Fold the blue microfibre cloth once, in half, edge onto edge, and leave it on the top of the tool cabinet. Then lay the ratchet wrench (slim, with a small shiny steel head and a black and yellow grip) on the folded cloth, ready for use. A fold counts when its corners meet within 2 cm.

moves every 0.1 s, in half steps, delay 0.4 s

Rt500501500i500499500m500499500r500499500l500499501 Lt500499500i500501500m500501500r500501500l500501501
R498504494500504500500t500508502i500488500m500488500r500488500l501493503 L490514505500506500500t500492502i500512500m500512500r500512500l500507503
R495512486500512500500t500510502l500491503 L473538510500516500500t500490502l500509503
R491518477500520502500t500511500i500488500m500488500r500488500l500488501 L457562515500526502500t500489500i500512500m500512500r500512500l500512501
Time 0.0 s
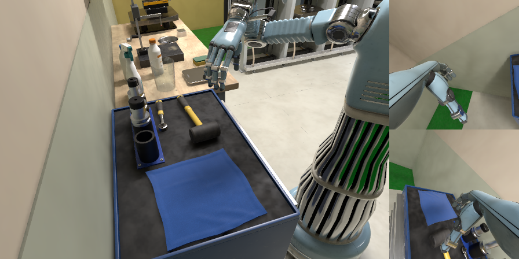C539 R520587418500600500451500413108t516523626i525655627m507655627r489656622l472656603e559587506 L575550322500600500549500587108t516477626i525345627m506345627r489344622l472344603e663535344

R488524469498526502500t500511499i500488500m500488500r500488500l500489500 L447578521500532502500t500489499i500512500m500512500r500512500l500511499
R488528465498528502500t500511499i500488500m500488500r500488500l500489499 L442584524498534502500t500489499i500512500m500512500r500512500l500511499
R486528463498528502500i500488500m500488500r500488500l500489500 L440586524498536502500i500512500m500512500r500512500l500511500
R486528465498530502500t500507499i500488500m500488500r500488500l500489500 L438586524500536502500t500493499i500512500m500512500r500512500l500512500
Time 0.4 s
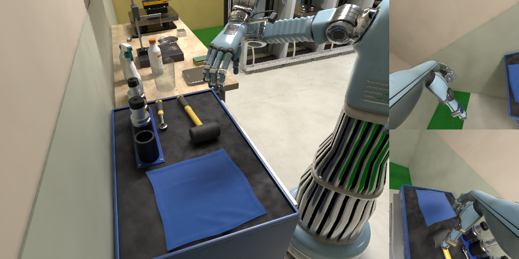C539 R519588416500600500446500416097t516531628i525644627m507644627r489645622l473647607e559586506 L571556324500600500556500583097t516469628i525356627m506356627r489355622l472353607e662537343

R488528465498530502500t500509500i500488500m500488500r500488500l500488500 L438586524500536504500t500491500i500512500m500512500r500512500l500512500e484554501
R488530465498530502500t500512500i500489500m500488500r500489500l500489500 L442582524500536504500t500488500i500511500m500512500r500511500l500510500
R488530467498528502500t500512500i500495500m500495500r500495500l500496500 L449576521498536502500t500488500i500505500m500505500r500505500l500505500
R490530471500528502500t500512499i500496500m500496500r500496500l500497500 L455570517498536504500t500488499i500504500m500504500r500504500l500503500
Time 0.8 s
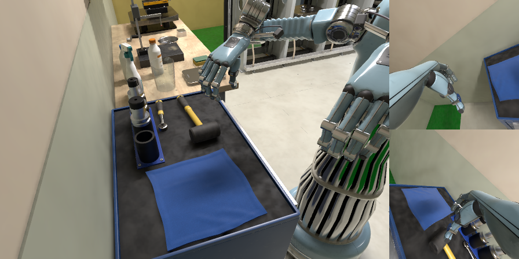C539 R516595408499600499429499430070t516543628i525630627m506630627r489630622l473632606e556583503 L558574329499600499576501565070t516457628i525370627m506370627r489370622l473368606e660550341

R492532473500528502500t500502500i500497500 L459566515500536504500t500498500i500503500
R490538471498522502500t500508500i499491499m500495499 L459566515500526502500t500492500i499509499m500505499
R488550471t500503500i500498500m500499500 L457570515500512502500t500497500i500502500m500501500
R488562473498502500500t500510499i500496499m500498499 L457576517t500490499i500504500m500502500
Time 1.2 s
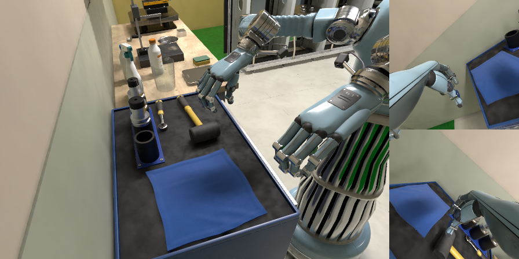C539 R513602401498600499415498448046t516555628i525618627m506618627r489619622l473621606e551576497 L545592334498600499591502542046t516445628i525382627m506382627r489381622l473379606e655561343

R490566475t500500499i501505501m500502501e494540476 L461578518t500500499i501495501m500498501
R493568478 L463578514
R495568480 L465580512i500496500
R495562484t500498500i500501500 L471574512
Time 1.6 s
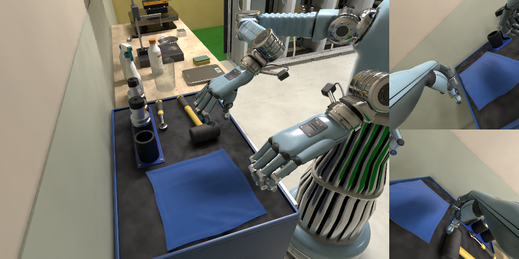C539 R510611395497600499409497459035t516562628i524612627m506615627r489617622l473620606e546571488 L536607337497600499596503527035t516438628i524388627m506385627r489383622l473380606e650570347

R497550486 L475560510e469512540
R501530492500500500500 L486540505e478498529
L494514502
R502502500
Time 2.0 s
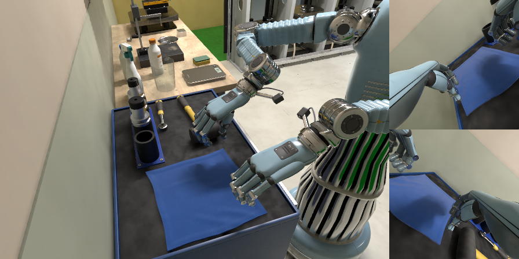C539 R508626390497600499409497459036t516564627i525616628m506616628r489617622l473620606e545581483 L528625341497600500596503527036t516436627i525384628m506384628r489383622l473380606e642578356

hold
hold
hold
L502498498
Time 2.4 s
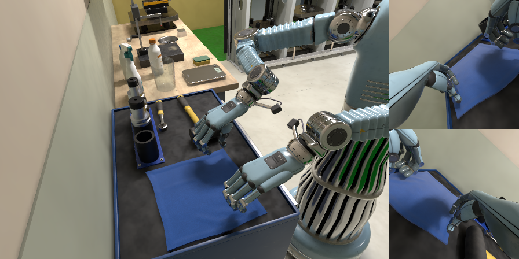C539 R508632388497600499409497459037t516563627i525616628m506616628r489617622l473620606e546587481 L525632342497600499596503527036t516437627i525384627m506384628r489383622l473380606e637580362

R502496500
hold
hold
R500502500 L502500500
R500512500 L500510500
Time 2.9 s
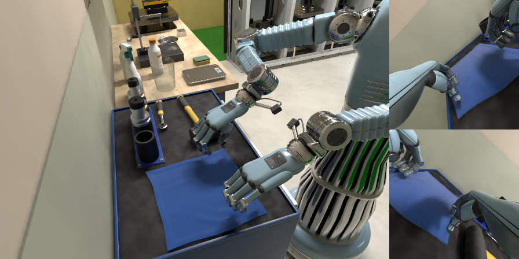C539 R508632389497600499409497459037t516563627i525616628m506616628r489617622l473620606e546587481 L525632342497600499596504527036t516437627i525384627m506384628r489383622l473380606e637579362

R500522500 L500524498e496502508
R500528498 L500528498e494500508
R500528498 L500526498e493502510
R500526498 L500526500e493508516
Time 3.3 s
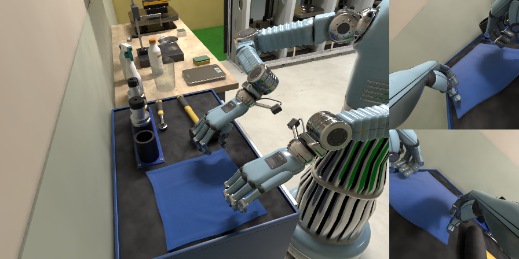C539 R508632388497600499409497459037t516563627i525616628m506616628r489617622l473620606e546587481 L525632342497600499596504527036t516437627i525384627m506384628r489383622l473380606e637579362

R502524500 L502524500e493510514
R502514500 L502514498
Lt500502500
hold
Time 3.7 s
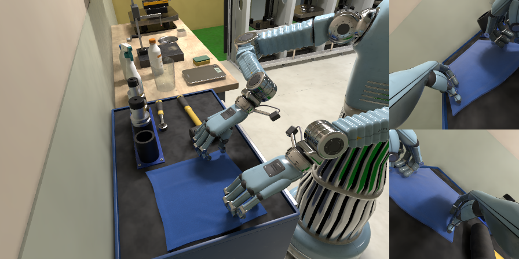C539 R508638388497600499409497459037t516563627i525616628m506616628r489617622l473620606e547591481 L525638341497600499596504527036t516437627i525384627m506384628r489383622l473380606e636580364

L500504500
Rt500498500m500500499 Lt499503500m500500499
Rt500505500i500495500m500495500r500495500l500495500 Lt500496500i500505500m500505500r500505500l500505500
hold
Ri500495500m500495500r500495500l500495500 Lt500495499i500505500m500505500r500505500l500505500
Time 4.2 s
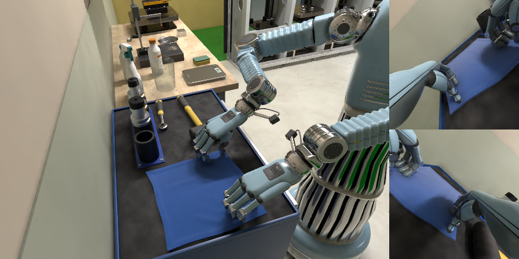C539 R508640388497600498409496459037t516563627i525616628m506616628r489617622l473620606e547592481 L525640341496600499596504527037t517437627i525384627m506384628r489383622l473380606e635581366

Rt500504500i500495500m500495500r500495500l500495500 Lt500496500i500505500m500505500r500505500l500505500
R500504500t500506500i500495500m500495500r500495500l500495500 Lt500495501i500505500m500505500r500505500l500505500
Rt500506499i500495500m500495500r500495500l500495500 Lt500495500i500505500m500505500r500505500l500505500
Rt500505499i500495500m500495500r500495500l500495500 Lt500495499i500505500m500505500r500505500l500505500
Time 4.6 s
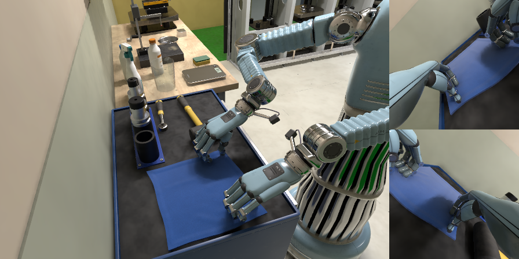C539 R508640388497600498409496459031t516565627i525613628m506613627r489613622l473616606e547592481 L525640341496600499596504527031t516435627i525387627m506387627r489387622l472384606e634581366

Ri500495500m500495500r500495500l500495500 Li500505500m500505500r500505500l500505500
Ri500495500m500495500r500495500l500495500 Li500505500m500505500r500505500l500505500
Ri500494500m500495500r500495500l500495500 Li500505500m500505500r500505500l500505500
Rt500497501i500494500m500495500r500495500l500495500 Li500505500m500505500r500505500l500505500
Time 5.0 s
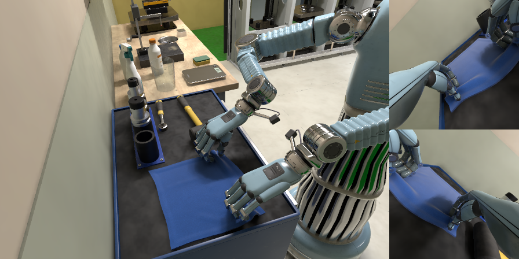C539 R508640388497600498409496459019t516571627i525608628m506607627r489608622l472610606e547592481 L525640341496600499596504527020t516429627i525393627m506393627r489392622l472390606e634581366

Rt500494501i500494500m500495500r500495500l500495500 Lt500498500i500505500m500505500r500505500l500505500
Ri500494500m500495500r500495500l500495500 Lt500495500i500505500m500505500r500505500l500505500
Rt500496501i500494500m500495500r500495500l500495500 Li500505500m500505500r500505500l500505500
Ri499494500m500495500r500495500l500495500 Lt500499500i500505500m500505500r500505500l500505500
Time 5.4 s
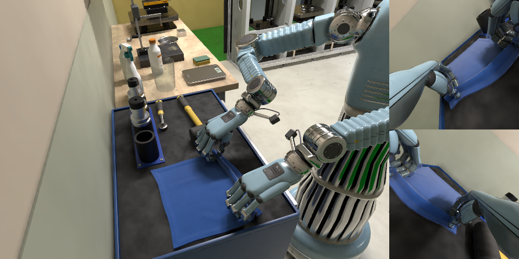C539 R508640388497600498409496459009t516576627i525602627m506601627r489602623l472604606e547592481 L525640341496600499596504527009t516424627i525398627m506399627r489398623l472396606e634581366

Ri499495500m500495500r500495500l500495500 Lt500507501i500506500m500505500r500505500l500505500
Rt500500501i499498500m500499500 Li500506500m500506500
Rt501513496i499495498m500498499 Lt500492498i499503499m500502499
Rt502522492i498491496m500496498 Lt501480494i498506497m500503498
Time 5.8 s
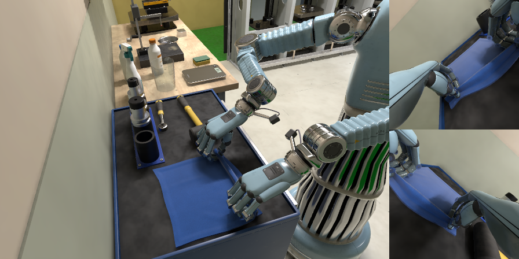C539 R508640388497600498409496459007t516571627i525594628m506595627r489595622l472598606e547592481 L525640341496600499596504527003t516423627i525404627m506404627r489405622l472402606e634581366

Rt502527488i497487494m499493497 Lt502472489i497510495m499505497
Rm499493497 Lt503472487i496515494m499509497
Lt503473488
R502502502 L502500498
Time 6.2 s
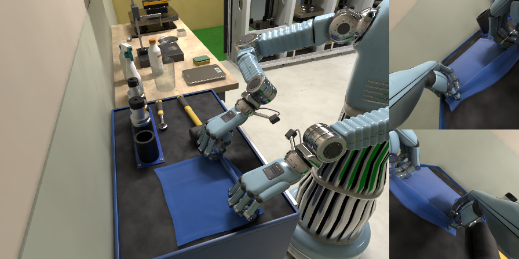C539 R508640388497600498409496459003t516572628i525591628m507593627r489590622l472593606e547592481 L525640341496600499596504527003t516428628i525409628m507408628r489410622l472407606e634581366

R516492507i494489495 L516488503
R535480514 L536480508t504474488e547466427
R555480519 L559484516
R565490524 L571492520
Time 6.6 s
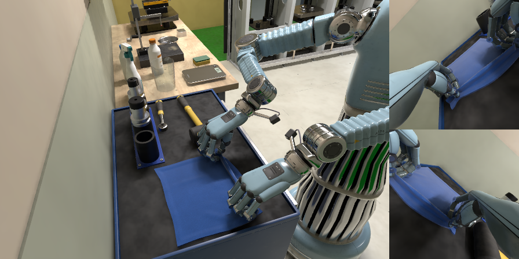C539 R508640388497600498409496459000t516577626i528590627m506594627r489590622l472593606e547592481 L525640342496600499596504527000t515422627i523407627m506406627r489410622l472407606e634581366

R561498524 L567498520
R551500521 L555500517
R529500512 L534500508
R510500505 L514498501
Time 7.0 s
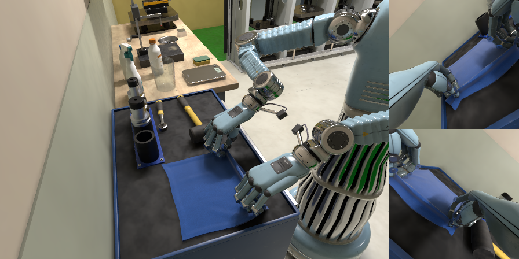C539 R515637390497600498409496459000t515578626i527591627m506594627r489590622l472593606e548591483 L531637344496600499596504527000t515421626i522406627m506406627r489410622l472407606e643576354

hold
hold
hold
hold
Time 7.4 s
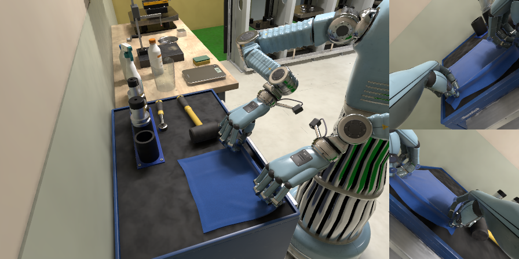C539 R526637394496600498409496459000t515578626i527591627m506594627r489590622l472593606e549591486 L542637348496600499596504527000t515421626i522406627m506406627r489410622l472407606e653575345

hold
hold
hold
hold
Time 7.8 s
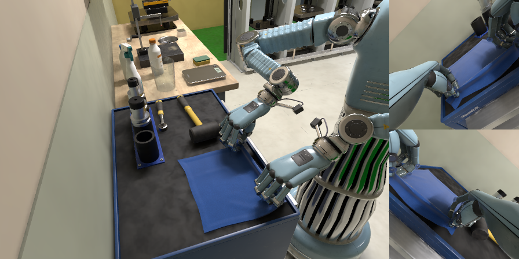C539 R526637394497600498409497459000t515578626i527591627m506594627r489590622l472593606e549591486 L542637348497600499596504527000t515421626i522406627m506406627r489410622l472407606e653575345

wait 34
R504488502e496484500 L506488498
R508478504 L510478501
R514482507 L516480503
R520492507t503521491m500493498 L522490503
R514496505t502513495i496496498m500500499r500506501l500506501 L516496501t503484494i500507498m500502499r500494501l499494501
Rt501497501i498511501m500512501r500516501l500517501 Lt502502500i502491500m500488500r500484501l499485502
